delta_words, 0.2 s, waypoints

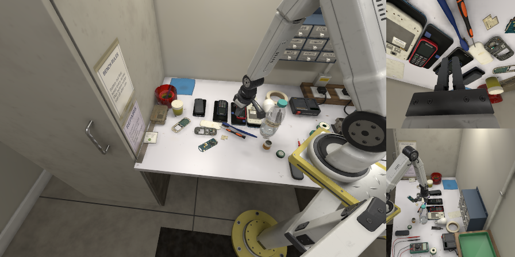R 203 582 539, -6 99 10, -78 2 -62, 6. Camera 679, 0 79 61, 100 0 0

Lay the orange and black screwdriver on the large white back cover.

R left 4 down 16 near 20 tipnear 2 ccw 9 tipright 2 open 6
